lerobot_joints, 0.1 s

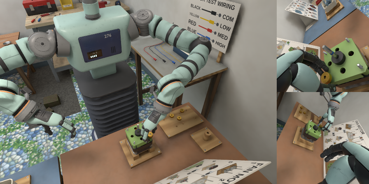R joints 42 86 -27 121 122 -70 3, 423 -253 212, 0 0 -100, 51 86 0, 65, tips 12 1 104, 20 78 105, 5 79 105. L joints 75 46 -67 97 97 -61 14, 508 31 122, 0 1 -100, -40 92 1, 28, tips 13 -19 105, 20 -59 105, 5 -60 105. Torso joints 244. Base. Camera 833 -146 664, -69 30 -66, 43 90 -5
{"right_j1.pos": 41.7, "right_j2.pos": 86.0, "right_j3.pos": -26.6, "right_j4.pos": 121.3, "right_j5.pos": 121.8, "right_j6.pos": -70.1, "right_j7.pos": 2.7, "right_grip.pos": 80, "right_thumb_x.pos": 12.2, "right_thumb_y.pos": 1.1, "right_thumb_z.pos": 103.9, "right_index_x.pos": 20.2, "right_index_y.pos": 78.3, "right_index_z.pos": 105.3, "right_middle_x.pos": 5.0, "right_middle_y.pos": 78.5, "right_middle_z.pos": 104.9, "left_j1.pos": 74.9, "left_j2.pos": 46.1, "left_j3.pos": -66.9, "left_j4.pos": 97.2, "left_j5.pos": 96.8, "left_j6.pos": -60.6, "left_j7.pos": 14.3, "left_grip.pos": 34, "left_thumb_x.pos": 13.3, "left_thumb_y.pos": -19.4, "left_thumb_z.pos": 104.6, "left_index_x.pos": 20.4, "left_index_y.pos": -59.0, "left_index_z.pos": 105.2, "left_middle_x.pos": 5.2, "left_middle_y.pos": -60.2, "left_middle_z.pos": 105.2, "t1.pos": 244.2, "forward.pos": 0.0, "left.pos": 0.0, "turn_left.pos": 0.0}

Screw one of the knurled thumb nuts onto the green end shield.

{"right_j1.pos": 41.7, "right_j2.pos": 86.0, "right_j3.pos": -26.6, "right_j4.pos": 121.3, "right_j5.pos": 121.8, "right_j6.pos": -70.2, "right_j7.pos": 2.7, "right_grip.pos": 80, "right_thumb_x.pos": 12.2, "right_thumb_y.pos": 1.0, "right_thumb_z.pos": 103.9, "right_index_x.pos": 20.2, "right_index_y.pos": 78.8, "right_index_z.pos": 105.3, "right_middle_x.pos": 5.0, "right_middle_y.pos": 78.4, "right_middle_z.pos": 104.9, "left_j1.pos": 76.6, "left_j2.pos": 46.5, "left_j3.pos": -70.8, "left_j4.pos": 105.5, "left_j5.pos": 75.0, "left_j6.pos": -66.4, "left_j7.pos": 58.6, "left_grip.pos": 35, "left_thumb_x.pos": 13.2, "left_thumb_y.pos": -19.2, "left_thumb_z.pos": 104.6, "left_index_x.pos": 20.3, "left_index_y.pos": -59.4, "left_index_z.pos": 105.3, "left_middle_x.pos": 5.2, "left_middle_y.pos": -59.4, "left_middle_z.pos": 105.2, "t1.pos": 244.2, "forward.pos": 0.1, "left.pos": 0.0, "turn_left.pos": 0.0}
